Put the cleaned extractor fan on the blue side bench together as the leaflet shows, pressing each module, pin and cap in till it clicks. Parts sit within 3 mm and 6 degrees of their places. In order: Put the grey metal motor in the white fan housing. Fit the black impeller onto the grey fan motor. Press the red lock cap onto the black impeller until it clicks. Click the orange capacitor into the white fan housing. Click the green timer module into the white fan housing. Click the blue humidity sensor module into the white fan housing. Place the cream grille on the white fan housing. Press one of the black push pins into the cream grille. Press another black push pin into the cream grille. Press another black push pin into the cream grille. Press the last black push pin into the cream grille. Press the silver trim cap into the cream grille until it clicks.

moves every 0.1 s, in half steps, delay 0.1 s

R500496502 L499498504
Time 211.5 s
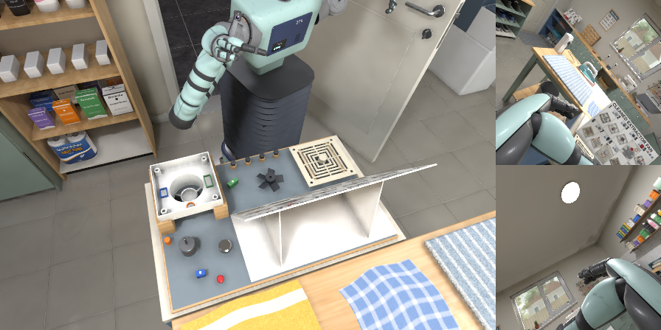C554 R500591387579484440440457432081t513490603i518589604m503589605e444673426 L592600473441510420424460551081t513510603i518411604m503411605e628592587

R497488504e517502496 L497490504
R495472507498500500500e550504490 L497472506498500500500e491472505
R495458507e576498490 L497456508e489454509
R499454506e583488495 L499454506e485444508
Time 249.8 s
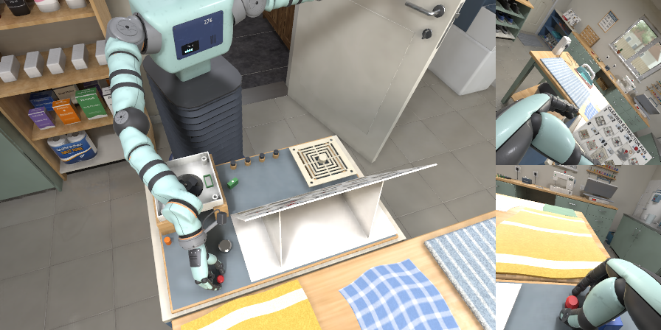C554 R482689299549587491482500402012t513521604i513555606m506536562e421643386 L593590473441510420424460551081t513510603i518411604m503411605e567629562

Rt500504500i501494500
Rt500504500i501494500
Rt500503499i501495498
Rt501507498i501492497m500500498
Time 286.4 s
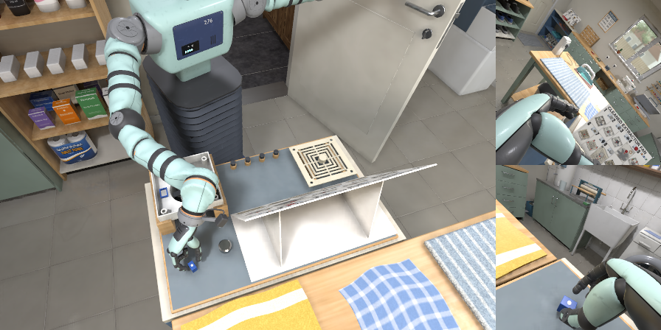C554 R464683307523593470420500440015t513520604i513559605m505537561e418643386 L593590473441510420424460551081t513510603i518411604m503411605e567629562

R496478501501468506500m500500501
R496482499501468506500
R496484499501466506500
R498486502501466506500
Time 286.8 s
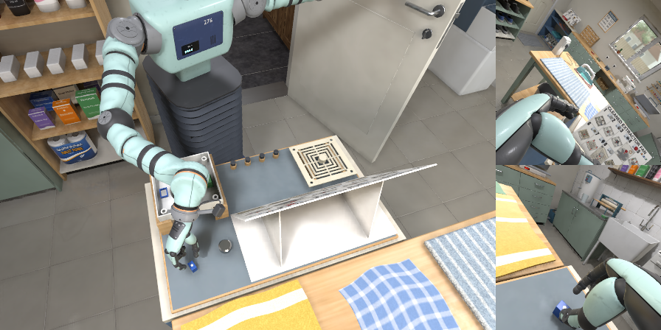C554 R464679308524594477436497423015t513520605i513559605m505537562e411642385 L593590473441510420424460551081t513510603i518411604m503411605e567629562

R496486501501466506500
R496486499501466506500
R498486500501466506500
R498486500501468506500
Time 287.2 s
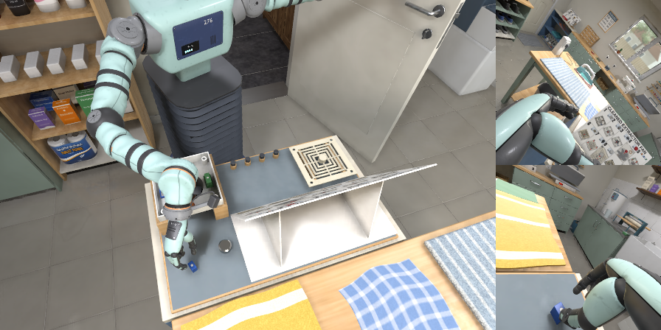C554 R464676308524596484459495409015t513520605i513559605m505537562e405641384 L593590473441510420424460551081t513510603i518411604m503411605e567629562

R498488500501468504500e482486498
R496488499501466504500
R496486499501466506500
R498486498501466506500
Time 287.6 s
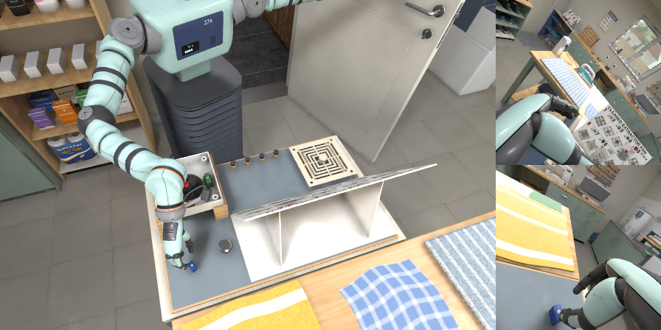C554 R464674307522597491486494401015t513520605i513559605m505537562e400638383 L593590473441510420424460551081t513510603i518411604m503411605e567629562

R498488498499466506500
R496490498499468506500t500498500i500501500
R495490495501468506500t500494500i500506500
R495490495501466506500t500494500
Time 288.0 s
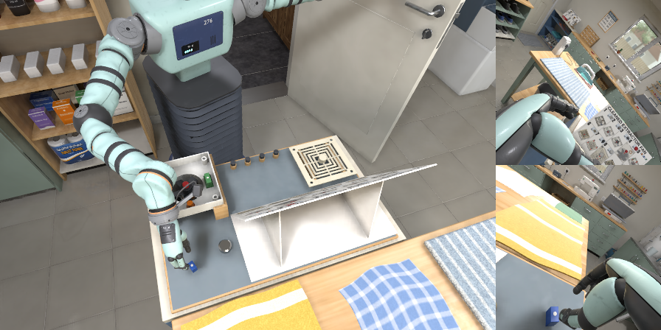C554 R463673307519598496509494401016t513520605i513559605m505537562e398637383 L593590473441510420424460551081t513510603i518411604m503411605e567629562

R493494495501466506500
R493496493501466506500
R493500493501466506500
R495504495501468506500
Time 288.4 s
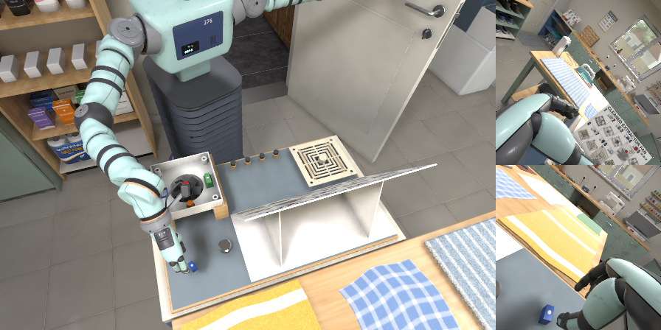C554 R462672305514599502534496406024t513514604i513565605m505537562e400636383 L593590473441510420424460551081t513510603i518411604m503411605e567629562

R496506499501468506500
R498508502499466506500
R500512502499472506500
R499512504499482504500
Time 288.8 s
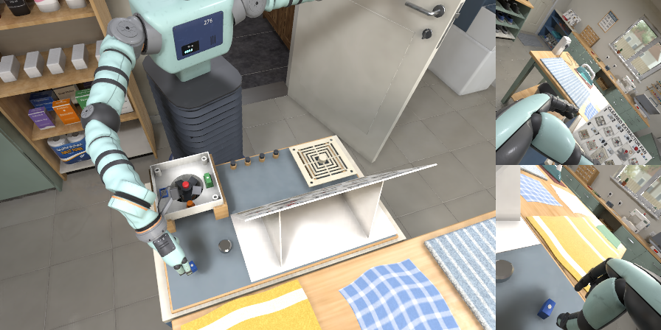C554 R462674305509599505557499418024t513514604i513565605m505537562e404636383 L593590473441510420424460551081t513510603i518411604m503411605e567629562

R499508504500490502500
hold
hold
hold
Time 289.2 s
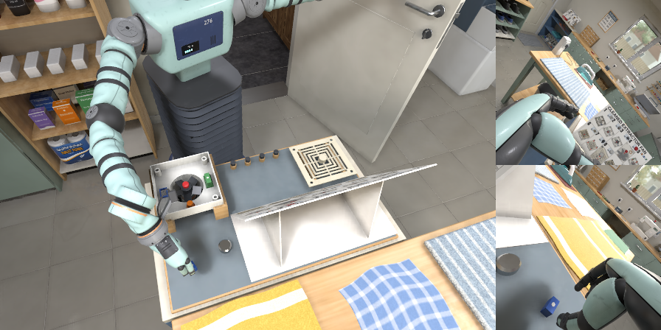C554 R462676305507600506562500421024t513514604i513565605m505537562e407636383 L593590473441510420424460551081t513510603i518411604m503411605e567629562

hold
R499508504
R501522506500502500500
R505530509
R505532509
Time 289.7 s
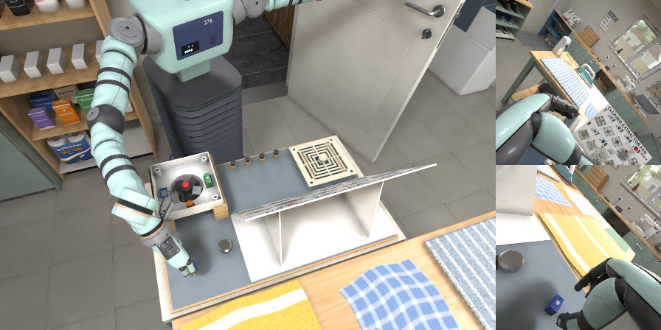C554 R463680305507600506561500421024t513514604i513565605m505537562e407638383 L593590473441510420424460551081t513510603i518411604m503411605e567629562

R505528509
R503522508t500503500i500497500
R501512506t500506500i500495500
Ri500495500
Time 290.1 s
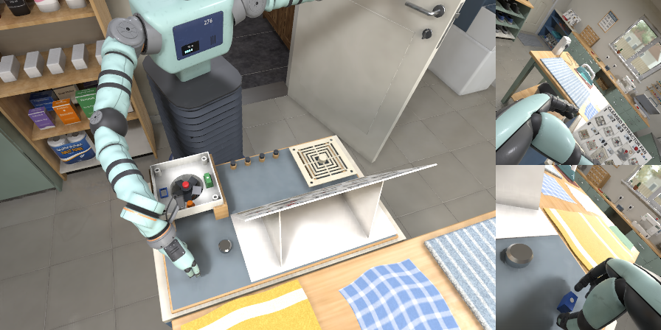C554 R464686307507600506561500421022t513515605i513563605m505537562e407641384 L593590473441510420424460551081t513510603i518411604m503411605e567629562

Rt500505500i500495500
Rt500504500i500495500
Rt500504500i500495500
R498498502t500504500i500495500
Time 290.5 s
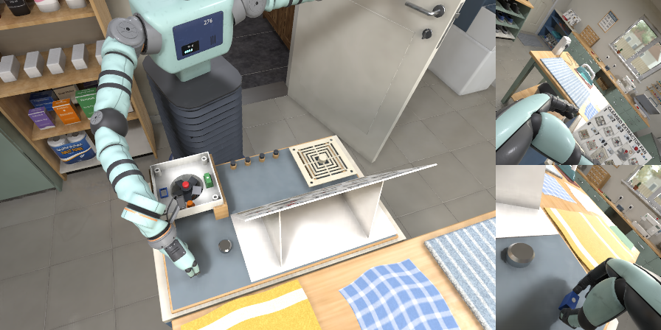C554 R464686307507600506561500421013t513521605i513557605m505537562e407641384 L593590473441510420424460551081t513510603i518411604m503411605e567629562

Rt500504500i500495500
Rt500500499i500499500
Rt500506498i501493498m500500499
Rt501512496i502488496m500500497
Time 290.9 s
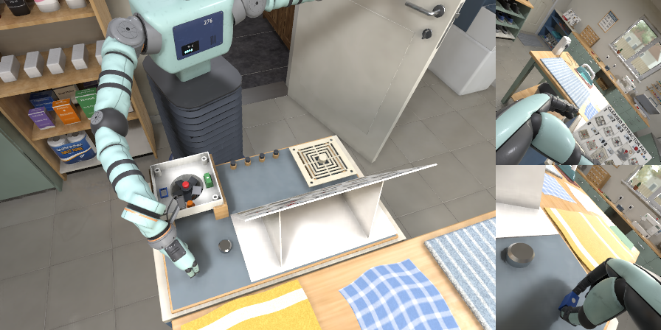C554 R464686307507600506561500421011t513523604i513555606m505537562e407641384 L593590473441510420424460551081t513510603i518411604m503411605e567629562

Rt501516495i502484494
Rm500500497
Rt501516496m500500497
hold
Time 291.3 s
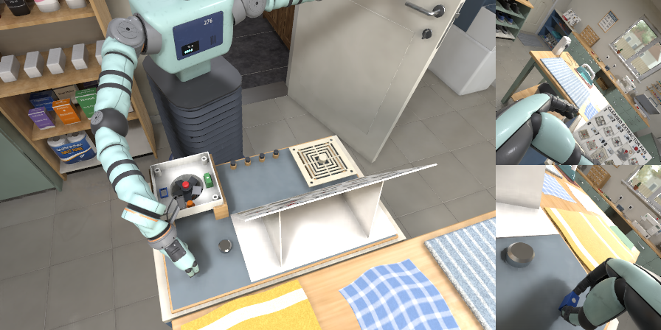C554 R464686307507600506561500421008t513524604i513553605m506537559e407641384 L593590473441510420424460551081t513510603i518411604m503411605e567629562

R498496504m500500497
hold
hold
R495480505m500500498
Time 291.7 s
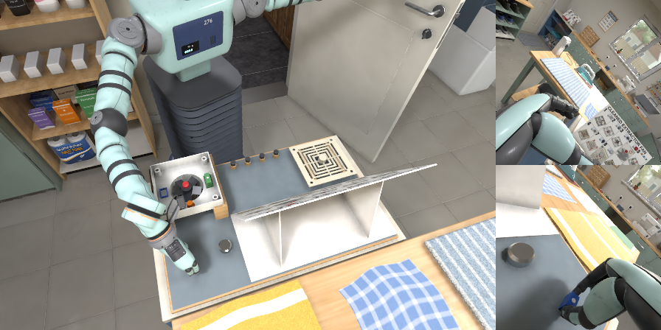C554 R464686307507600506561500421008t513524604i513553605m506537556e407641384 L593590473441510420424460551081t513510603i518411604m503411605e567629562

R495460509500502500500
R487440523500506500500
R479426538500510500500m500501498e438472498
R471420551500512500500
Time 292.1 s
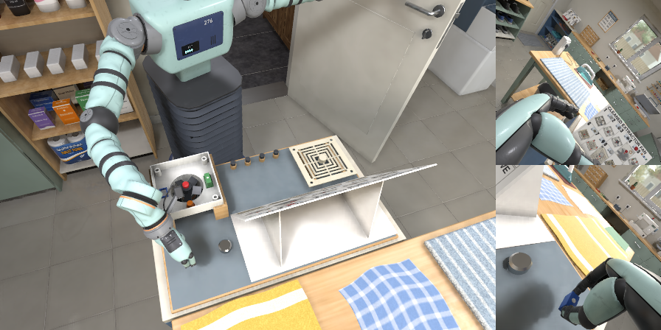C554 R462675311507600505558500418008t513524604i513553605m506537554e397637384 L593590473441510420424460551081t513510603i518411604m503411605e567629562

R464422562502514500500
R461432570502516500500
R458440575502516500500
R455452583502518500500
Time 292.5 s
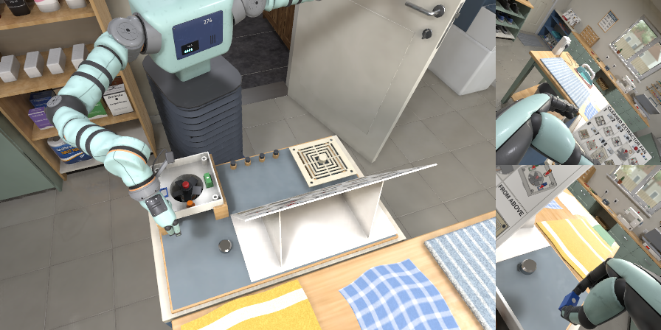C554 R455662323507600503549499413009t513524604i513553605m506538553e384631385 L593590473441510420424460551081t513510603i518411604m503411605e567629562

R454464587502518500500
R456484591502516500500
R456504589504514501500
R462530578504512501500
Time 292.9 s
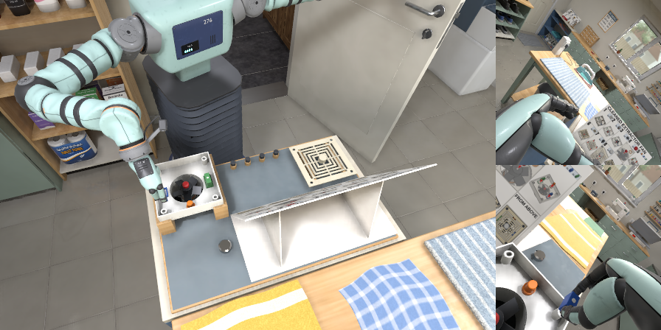C554 R446657342507600502537499407009t513524604i513553605m506538553e367622392 L593590473441510420424460551081t513510603i518411604m503411605e567629562

R472548559504510501500
R483546534502506498500
R492534515502504500500
R497516506502502500500
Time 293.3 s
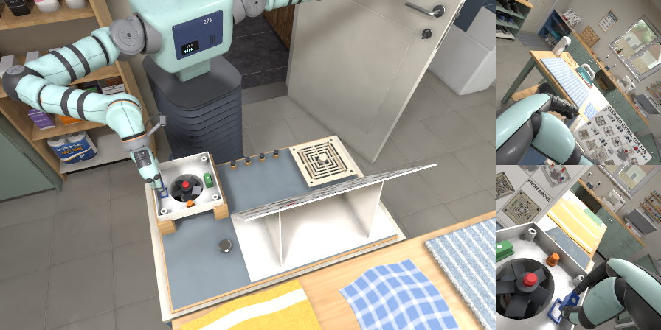C554 R441666353508600502531499405009t513524604i513553605m506538553e359619397 L593590473441510420424460551081t513510603i518411604m503411605e567629562

hold
R498498502
hold
hold
hold
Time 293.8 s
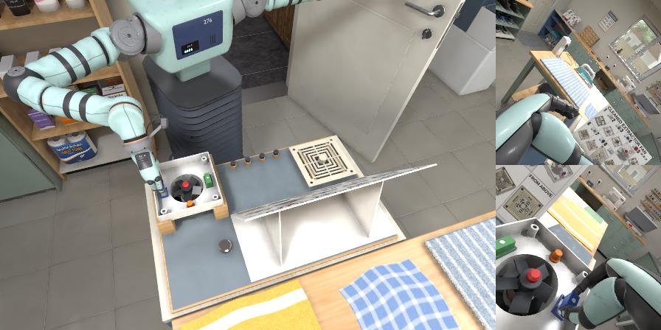C554 R441667353508600503531500405009t513524604i513553605m506538553e359620397 L593590473441510420424460551081t513510603i518411604m503411605e567629562

R498498500
R500498498
hold
hold
hold
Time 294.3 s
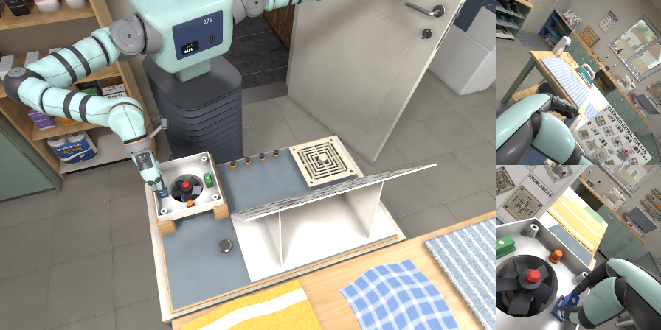C554 R441667353508600503531500405009t513524604i513553605m506538553e359620397 L593590473441510420424460551081t513510603i518411604m503411605e567629562

R496500501500498498500
R496502499501498496500
R496506499
R498510500
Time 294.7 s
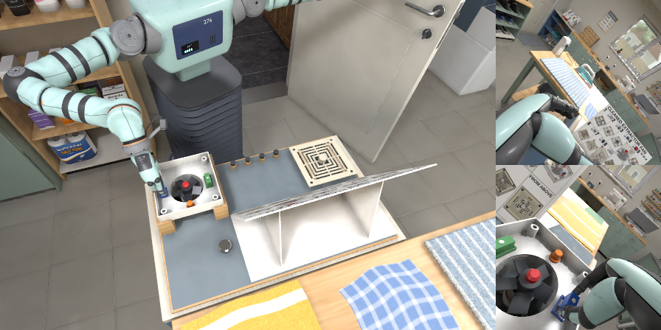C554 R441668353509600503532500405009t513524604i513553605m506538553e358620398 L593590473441510420424460551081t513510603i518411604m503411605e567629562

R498510502
R498510502
R498510502
R498512502
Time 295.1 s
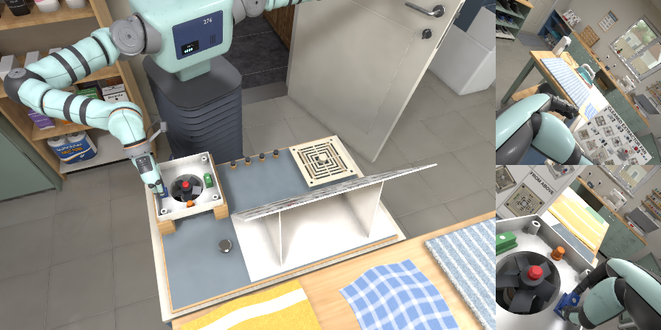C554 R441670353510600503532500405009t513524604i513553605m506538553e358621398 L593590473441510420424460551081t513510603i518411604m503411605e567629562

R498516500
R498516500
hold
hold
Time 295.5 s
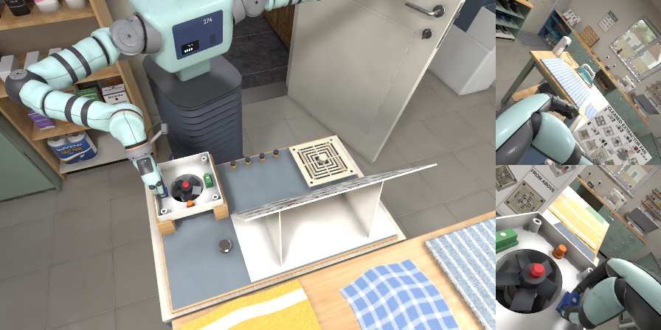C554 R441672352510600503532499405009t513524604i513553605m506538553e358622397 L593590473441510420424460551081t513510603i518411604m503411605e567629562

R498502502
R498496502
R498496502
R498496502
Rt502516495i503486496
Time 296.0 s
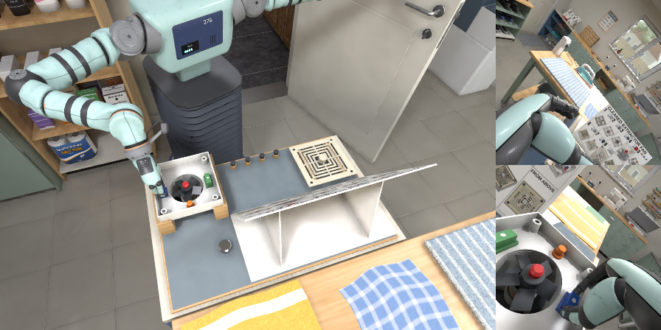C554 R441671352509600503532500405009t513524605i513553605m506538553e358622397 L593590473441510420424460551081t513510603i518411604m503411605e567629562

hold
Rt501512496i502489497
R498496502t500504499i500496499
R498494500t500499500i499500499
Rt499498500i499501499
Rt500498500i500502500
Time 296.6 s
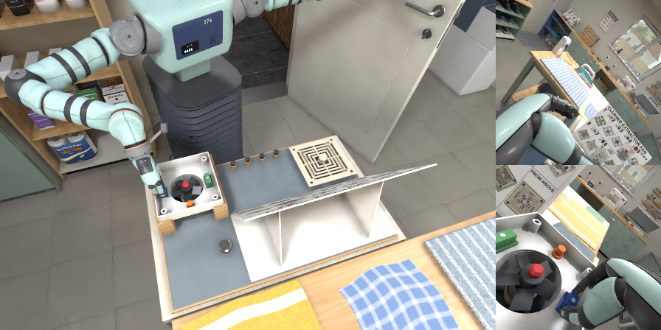C554 R441671352509600503532500405011t513523605i513554605m506538553e358621398 L593590473441510420424460551081t513510603i518411604m503411605e567629562

Rt500498500i500502500
Rt500496500i500504500m500500501
R500498502i500504500m500499505
hold
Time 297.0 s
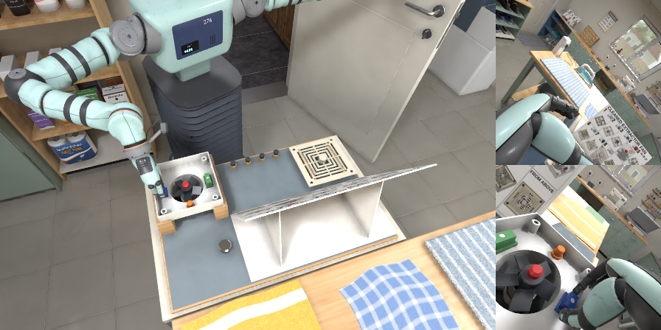C554 R441671352509600503532500405016t513520605i513558605m506538553e358621398 L593590473441510420424460551081t513510603i518411604m503411605e567629562

R498494502t500499500m500500505
R500478502m500500505
R507462505500500498500
R529450512501498494500i500501500m500499503
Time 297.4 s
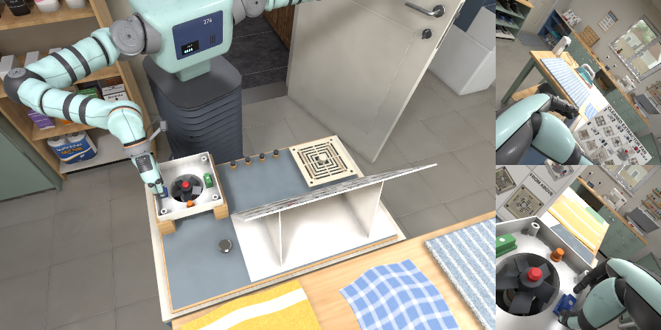C554 R442668353510599503532500405018t513518605i513560605m506537560e358621398 L593590473441510420424460551081t513510603i518411604m503411605e567629562

R556450517503498492500
R580462522506498489500
R593474526506498487500
R599486531506498485500
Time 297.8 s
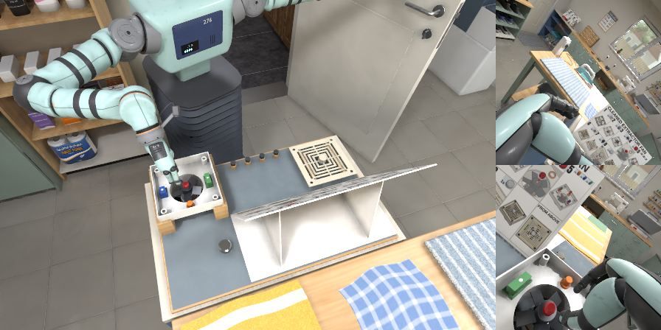C554 R456659356516598506533500406018t513518605i513561605m506536562e366622393 L593590473441510420424460551081t513510603i518411604m503411605e567629562

R601494531507498481500
R599500531507498479500
R597504533507498479500
R599508533507498479500
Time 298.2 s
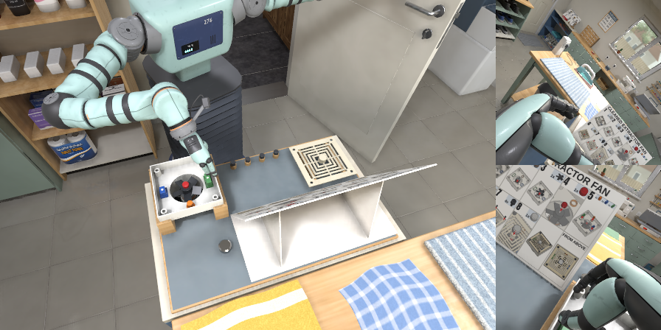C554 R481659364531594512534501406018t513518605i513561605m506536562e386632385 L593590473441510420424460551081t513510603i518411604m503411605e567629562

R599512533507498479500
R597514533507498477500
R595518532507498477500t500496500i500504500
R594522534507498479500t500495500i500505500
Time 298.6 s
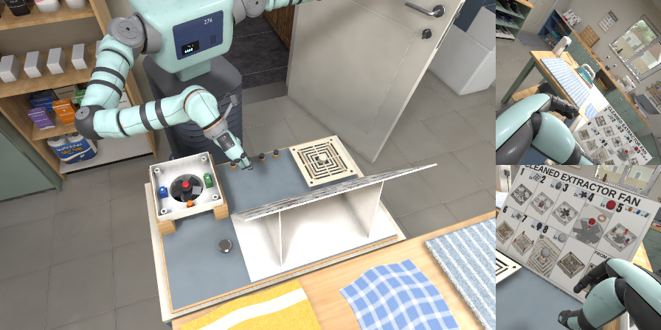C554 R501662370543589518536501407018t513518605i513561605m506536562e398638384 L593590473441510420424460551081t513510603i518411604m503411605e567629562

R594524534507498479500
R592526534507498479500
R590530534505498478500
R590534536505500480500
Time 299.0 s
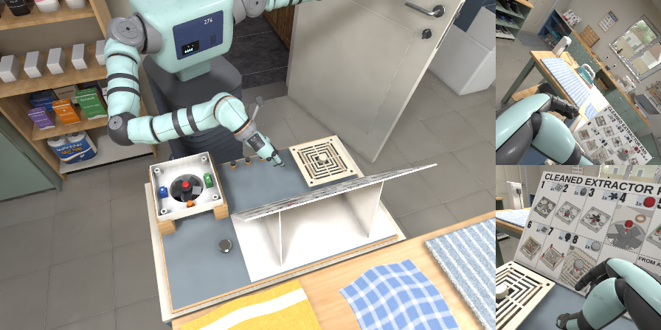C554 R523667378555580524538501407025t513513605i513565605m506536562e415648387 L593590473441510420424460551081t513510603i518411604m503411605e567629562

R588536536504500482500
R582536535504500484500e566526535
R571536529504500488500
R552528521501500492500
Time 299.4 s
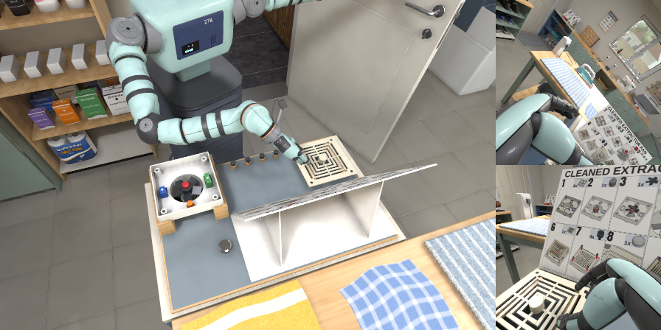C554 R543675386563573527539501408025t513513605i513566605m506536562e430655394 L594590473441510420424460551081t513510603i518411604m503411605e567629562

R530518514501500494500
R511508506
hold
hold
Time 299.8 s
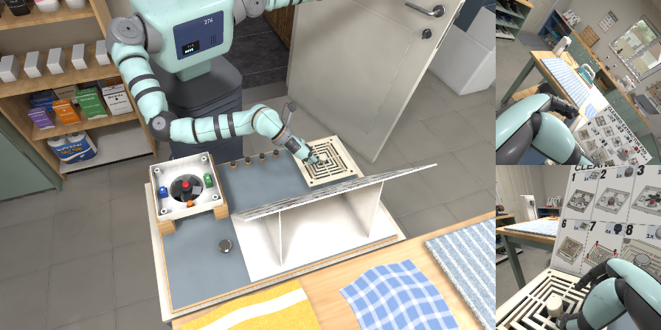C554 R550679388565571528539500408025t513513605i513566605m506536562e437657398 L593590473441510420424460551081t513510603i518411604m503411605e567629562

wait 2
R498498502
R505504505
R513512506
R521516509
